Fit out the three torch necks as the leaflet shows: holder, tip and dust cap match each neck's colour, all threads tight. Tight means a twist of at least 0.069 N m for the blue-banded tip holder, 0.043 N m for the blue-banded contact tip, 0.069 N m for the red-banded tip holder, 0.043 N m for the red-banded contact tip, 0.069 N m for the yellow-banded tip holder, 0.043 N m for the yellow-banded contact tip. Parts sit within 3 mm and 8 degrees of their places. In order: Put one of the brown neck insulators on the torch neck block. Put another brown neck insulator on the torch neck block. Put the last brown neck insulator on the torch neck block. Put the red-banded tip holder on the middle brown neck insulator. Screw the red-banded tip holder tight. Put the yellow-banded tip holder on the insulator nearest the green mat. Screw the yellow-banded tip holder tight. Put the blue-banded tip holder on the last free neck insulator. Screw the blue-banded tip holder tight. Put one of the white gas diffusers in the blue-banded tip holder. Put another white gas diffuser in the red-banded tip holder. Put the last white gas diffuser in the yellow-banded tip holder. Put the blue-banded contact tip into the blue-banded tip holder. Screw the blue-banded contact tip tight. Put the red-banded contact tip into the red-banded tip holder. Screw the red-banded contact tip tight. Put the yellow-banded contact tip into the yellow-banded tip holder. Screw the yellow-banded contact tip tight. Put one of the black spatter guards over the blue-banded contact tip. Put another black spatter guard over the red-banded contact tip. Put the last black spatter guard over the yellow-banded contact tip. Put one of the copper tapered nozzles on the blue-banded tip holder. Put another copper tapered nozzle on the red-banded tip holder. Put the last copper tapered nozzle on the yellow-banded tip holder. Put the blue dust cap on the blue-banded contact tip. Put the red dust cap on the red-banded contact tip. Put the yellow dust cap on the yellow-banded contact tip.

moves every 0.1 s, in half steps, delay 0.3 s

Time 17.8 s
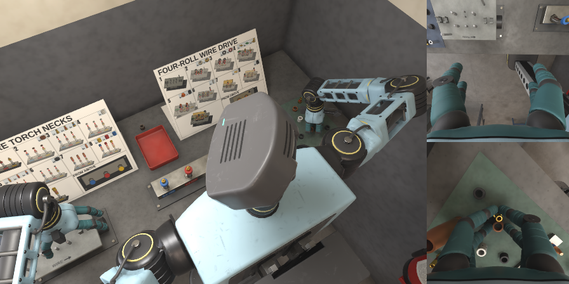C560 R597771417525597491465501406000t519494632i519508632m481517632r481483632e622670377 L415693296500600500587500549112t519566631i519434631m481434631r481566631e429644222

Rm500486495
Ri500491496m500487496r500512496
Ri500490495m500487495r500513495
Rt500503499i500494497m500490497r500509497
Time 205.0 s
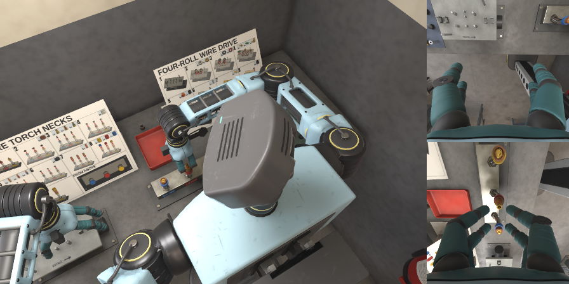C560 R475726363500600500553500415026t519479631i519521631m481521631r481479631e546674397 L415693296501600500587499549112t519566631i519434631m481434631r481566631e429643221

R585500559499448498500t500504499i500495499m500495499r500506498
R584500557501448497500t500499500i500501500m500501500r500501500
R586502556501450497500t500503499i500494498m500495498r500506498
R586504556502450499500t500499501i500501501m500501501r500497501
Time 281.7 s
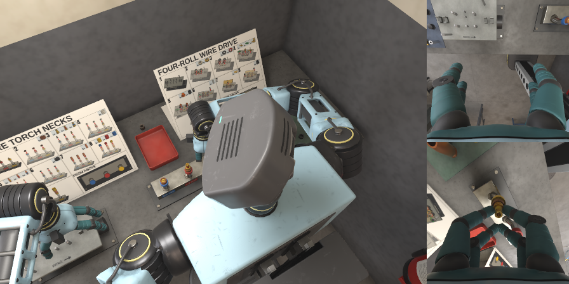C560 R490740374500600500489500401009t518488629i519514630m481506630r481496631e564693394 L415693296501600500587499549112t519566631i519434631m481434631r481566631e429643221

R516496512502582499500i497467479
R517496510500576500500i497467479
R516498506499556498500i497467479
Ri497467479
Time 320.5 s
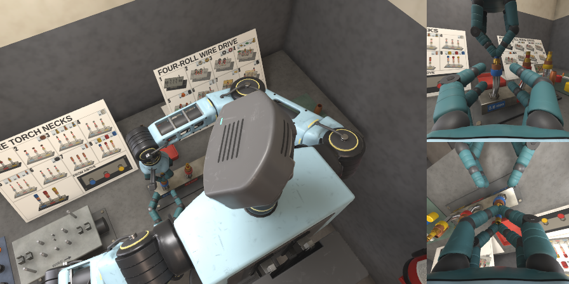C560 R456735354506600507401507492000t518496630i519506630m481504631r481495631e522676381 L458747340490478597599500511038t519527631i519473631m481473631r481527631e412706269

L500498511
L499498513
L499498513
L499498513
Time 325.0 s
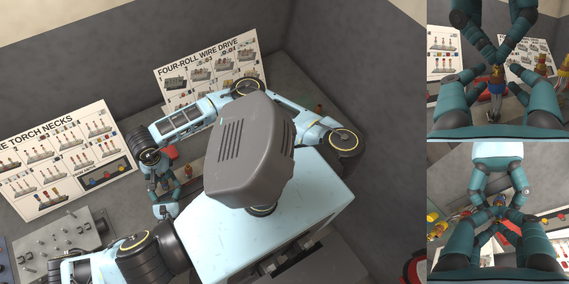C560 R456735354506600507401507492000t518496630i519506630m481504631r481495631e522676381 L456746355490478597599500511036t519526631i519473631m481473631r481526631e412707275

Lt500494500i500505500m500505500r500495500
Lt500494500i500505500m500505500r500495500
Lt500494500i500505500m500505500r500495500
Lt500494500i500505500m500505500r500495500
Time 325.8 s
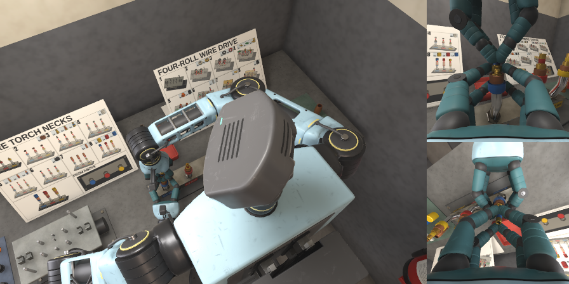C560 R456735354506600507401507492000t518496630i519506630m481504631r481495631e522676381 L456746355490478597599500511013t519512632i519483632m481485631r481514631e412707275

Lm500505500r500495500
Lm500505500r500495500
Lm500505500r500495500
Lt500498500i500503500m500502499r500497499
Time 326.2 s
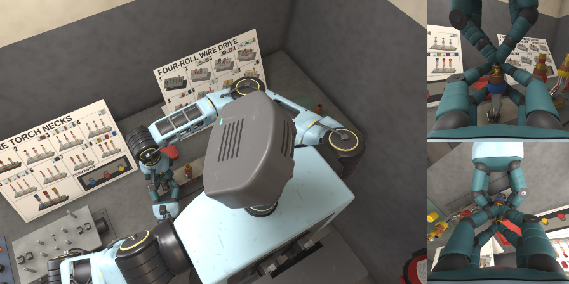C560 R456735354506600507401507492000t518496630i519506630m481504631r481495631e522676381 L456746355490478597599500511015t519514631i519482631m481491631r481509631e412707275

Lt500495498i500508497m500506496r500493496
Lt500494498i500510497m500509495r500491495
hold
Lt500494498i500510497r500491496
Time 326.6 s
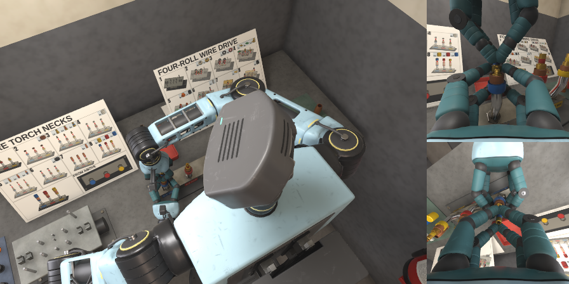C560 R456735354506600507401507492000t518496630i519506630m481504631r481495631e522676381 L456746355490478597599500511013t519512631i519483631m481493631r481506631e412707275

Li500509497
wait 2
Rt500509495i500483491m500483490r500518490
Rt500498499i500497497m500497496r500503496
Rt500488500i500509500m500511499r500489499
Rt500486501i500513501m500514500r500486500
hold
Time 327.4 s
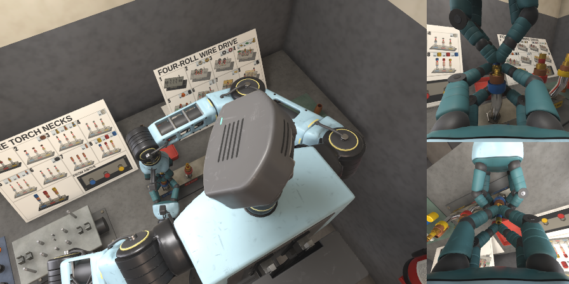C560 R456735354506600507401507492000t518495630i519506630m481505631r481495631e522676381 L456746355490478597599500511012t519512631i519484631m481493630r481505630e412707275

hold
hold
hold
hold
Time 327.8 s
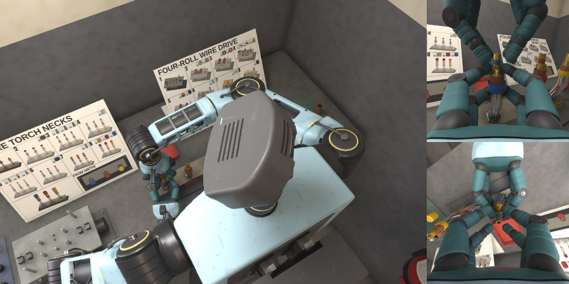C560 R456735354506600507401507492020t518481631i519518631m481518631r481482631e522676381 L456746355490478597599500511012t519512631i519484631m481493630r481505630e412707275

R503500501
R503498501498500501500
R502498505496500502500
R501496508493500503500
R503496512491500504500
R501498513489500505500
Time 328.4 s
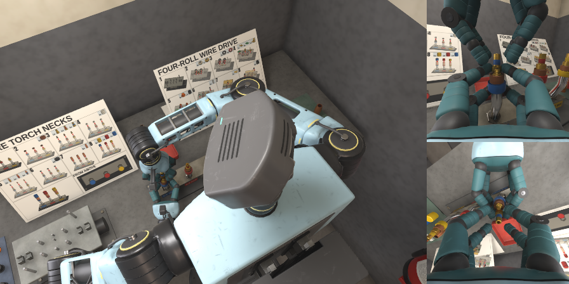C560 R456735354506600506401506492021t518481631i519519631m481519631r481481631e522676382 L456746355490478597599500511012t519512631i519484631m481493630r481505630e412707275

R502498514489500505500
R502502514486500504500
R503504516486500504500
R502504514487498506500
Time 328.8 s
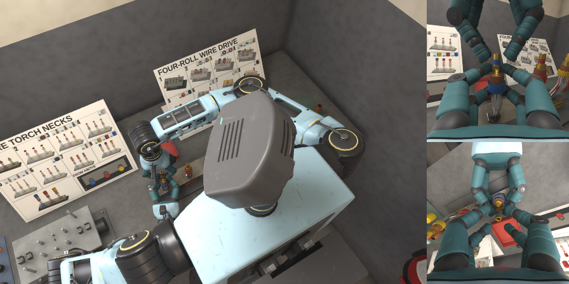C560 R455735356504600501400504491021t518481631i519519631m481519631r481481631e525677384 L456746355490478597599500511012t519512631i519484631m481493630r481505630e412707275

R501504517487498506500
R502504514489498505500
R502506514489500505500
R502506510493500503500
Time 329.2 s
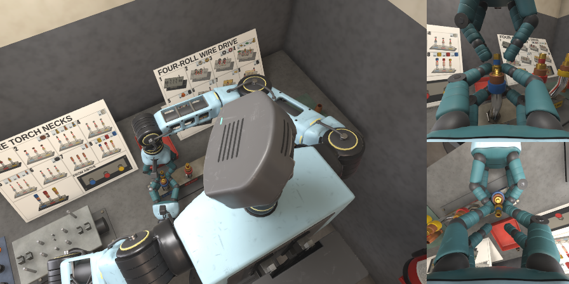C560 R455735358501600494400501491021t518481631i519519631m481519631r481481631e528679386 L456746355490478597599500511012t519512631i519484631m481493630r481505630e412707275

R502504505
R503502501
hold
hold
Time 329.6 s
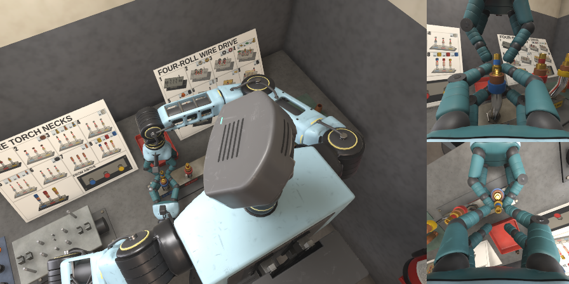C560 R455736360500599489400498490021t518481631i519519631m481519631r481481631e529680387 L456746355490478597599500511012t519512631i519484631m481493630r481505630e412707275

hold
hold
R502500499497502499500
R504500498495506498500
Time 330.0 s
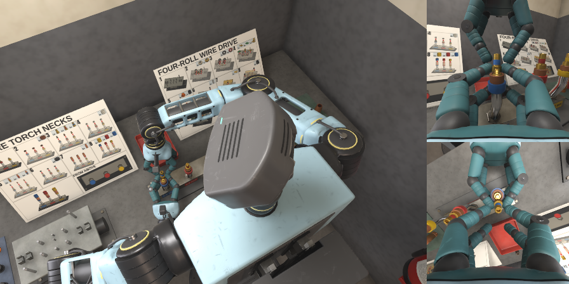C560 R455737360499599489400498490021t518481631i519519631m481519631r481481631e529680387 L456746355490478597599500511012t519512631i519484631m481493630r481505630e412707275

R505500498492512497500
R508498499491516495500
R506498499491516495500
R506500499494512496500
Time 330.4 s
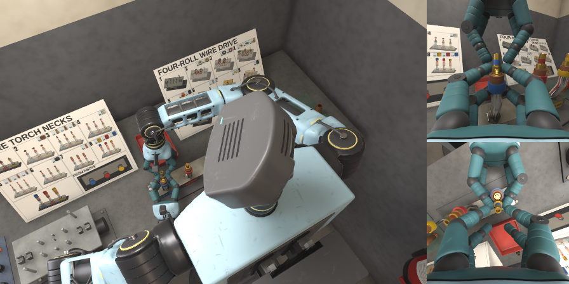C560 R455737360500599486400499493021t518481631i519519631m481519631r481481631e530680387 L456746355490478597599500511012t519512631i519484631m481493630r481505630e412707275

R504500498
hold
hold
hold
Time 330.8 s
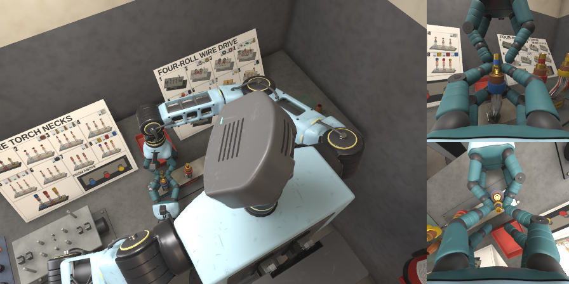C560 R456737360501598482400501501021t518481631i519519631m481519631r481481631e530681387 L456746355490478597599500511012t519512631i519484631m481493630r481505630e412707275

Rt500505500i500495500m500496500r500505500
hold
Rt500505500i500495500m500496500r500505500
Rt500505500i500494500m500496500r500505500
Rt500505500i500494499m500496500r500505500 Lt500495498i500507498m500507497r500493497
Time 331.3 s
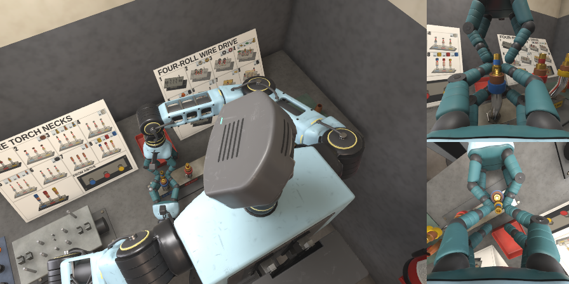C560 R456737360501598482400501501016t518484631i519517631m481517631r481484631e530681387 L456746355490478597599500511012t519512631i519484631m481493630r481505630e412707275

Rt500505500i500493499m500496500r500505500 Lt500497499i500504499m500504498r500496498
Rt500506500i500499500m500496501r500505500 Lm500504499
Rt500500499m500496501r500505500
Rm500495500r500505500
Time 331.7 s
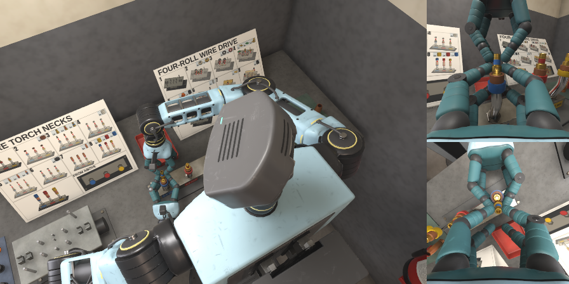C560 R456737360501598482400501501008t518489632i519513631m481512631r481489631e530681387 L456746355490478597599500511012t518512631i519484631m481493630r481505631e412707275

Rt500499499i500498499m500494500
Rt500506498i500493497m500494497r500505497
Rt500512496i500485494m500488493r500512493
Rt500516494i500479490m500481489r500519489
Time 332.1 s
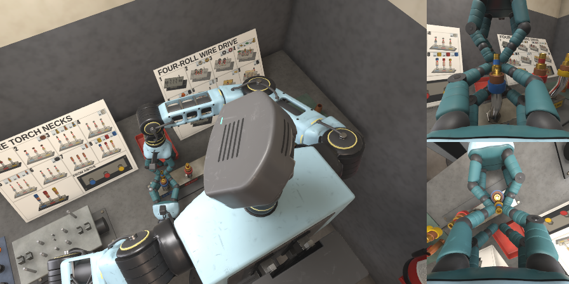C560 R456737360501598482400501501009t518489631i519514632m481509632r481494631e530681387 L456746355490478597599500511013t518512631i519483631m481493631r481506631e412707275

Ri500478489m500481489r500519489
Rm500482490
hold
hold
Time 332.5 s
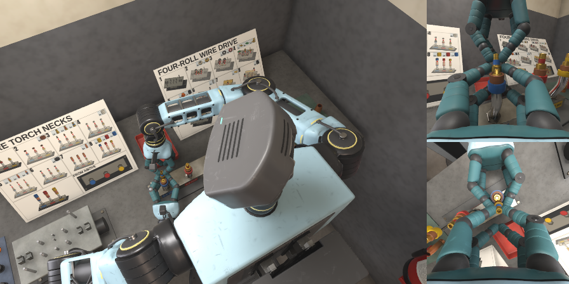C560 R456737360501598482400501501004t518492630i519513631m481506630r481495630e530681387 L456746355490478597599500511013t519512631i519483631m481493631r481506631e412707275

Lt500498500i500504499m500503499r500497499
Lt500499500i500501500m500501500r500499500
Lt500501500i500499500m500499500r500501500
Lt500504500i500497500m500496500r500503500
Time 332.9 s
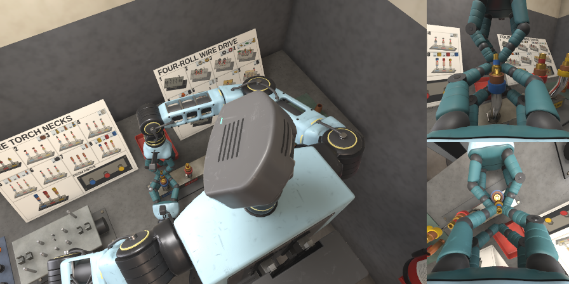C560 R456737360501598482400501501004t518492631i519512631m481506630r481496630e530681387 L456746355490478597599500511013t519512631i519483631m481493631r481506631e412707275

Lt500506500i500495500m500493500r500507500
Lt500517500i500482500m500480500r500521500
Lt500513500i500487500r500520500
Li500494500
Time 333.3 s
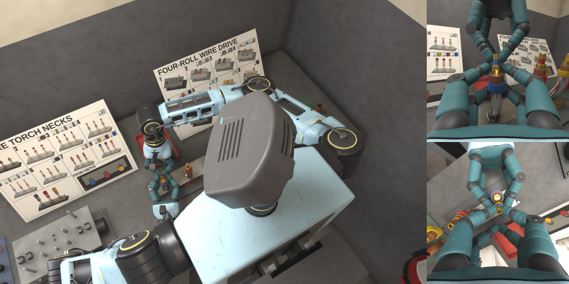C560 R456737360501598482400501501004t518492631i519513631m481506630r481496630e530681387 L456746355490478597599500511022t519517631i519479631m481488631r481510631e412707275

Lm500493500
hold
hold
Lr500501500
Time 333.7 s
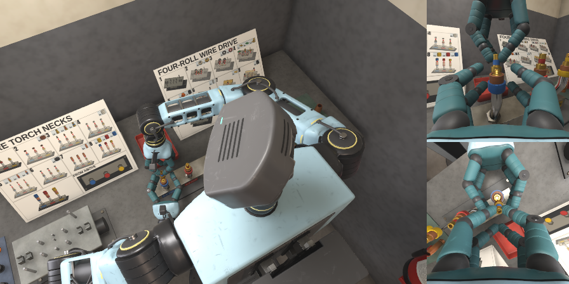C560 R456737360501598482400502501004t518492631i519513631m481506630r481496630e530681387 L456746355490478597599500511042t519529631i519470632m481472631r481528631e412707275

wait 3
R504498498
R504496498
R502492499
R503490501
R502488499503500501500
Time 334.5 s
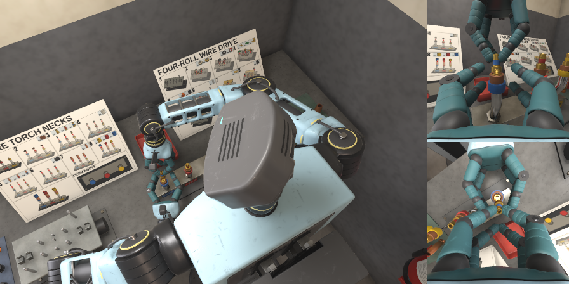C560 R456737360501598482400502501004t518492631i519513631m481506630r481496630e530681387 L456746355490478597599500511042t519529631i519470632m481471631r481529631e412707275

R504486498505500502500
R502484495508500503500
R503484492511500504500
R504486489513500505500
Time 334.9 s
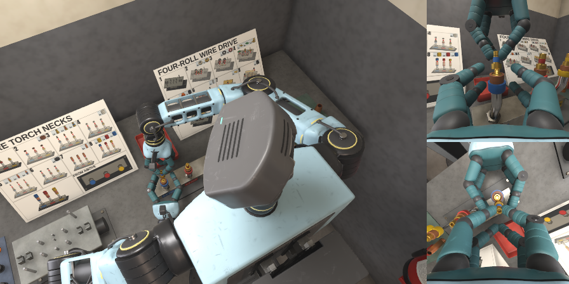C560 R456735360501599483400501501004t518492631i519513631m481506630r481496630e530680387 L456746355490478597599500511042t519529631i519470632m481471631r481529631e412707275

R507488486515500504500
R506492484515500504500
R507494482515500504500
R505496482515500504500
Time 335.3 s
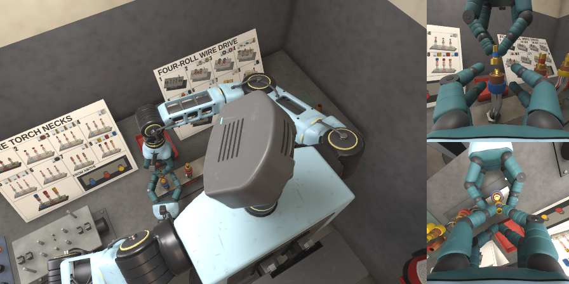C560 R456733359499600490400499501004t518492631i519513631m481506630r481496630e530678387 L456746355490478597599500511042t519529631i519470632m481471631r481529631e412707275

R506498484514500502500
R505498487512500501500
R504498489507500501500
R503498492505500502500
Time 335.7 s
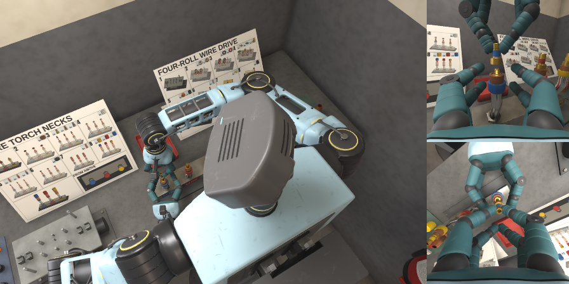C560 R456732356497600500400497501004t518492631i519513631m481506630r481496630e529677387 L456746355490478597599500511042t519529631i519470632m481471631r481529631e412707275

R503498497
hold
hold
hold
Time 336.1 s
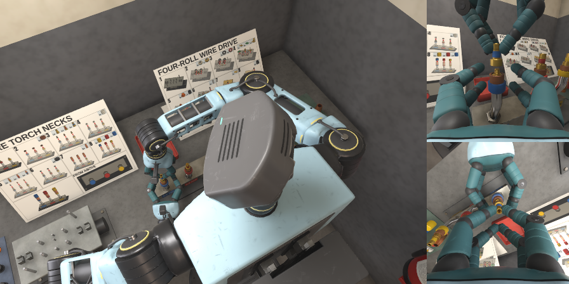C560 R456732355496600502400496501004t518492631i519513631m481506630r481496630e528676386 L456746355490478597599500511042t519529631i519470632m481471631r481529631e412707275

hold
hold
R504500500
R505500502t500512494i500477488
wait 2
R504502500
hold
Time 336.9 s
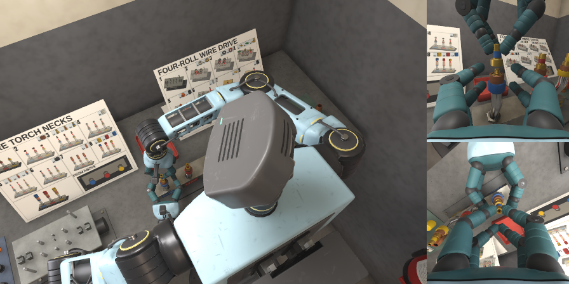C560 R457732356496600503400496501004t518492631i519512631m481506630r481496630e528676387 L456746355490478597599500511042t519529631i519470632m481471631r481529631e412707275

R504504498
hold
R502502499
R502502499
R502504499
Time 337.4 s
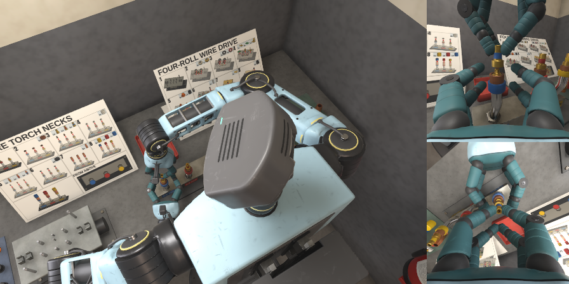C560 R457733356496600503400496501004t518492631i519512631m481506630r481496630e528677387 L456746355490478597599500511042t519529631i519470632m481471631r481529631e412707275

R504504498
hold
R504502500
R504502500
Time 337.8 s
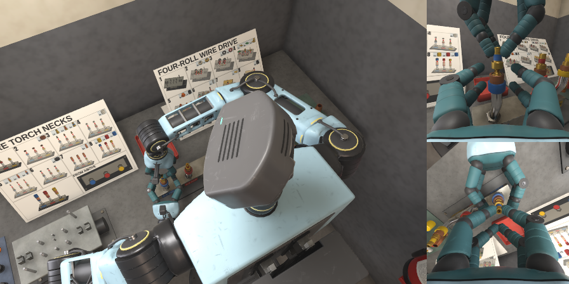C560 R457734356496600503400496501004t518492631i519512631m481506630r481496630e528677387 L456746355490478597599500511042t519529631i519470632m481471631r481529631e412707275

R504498500
hold
hold
hold
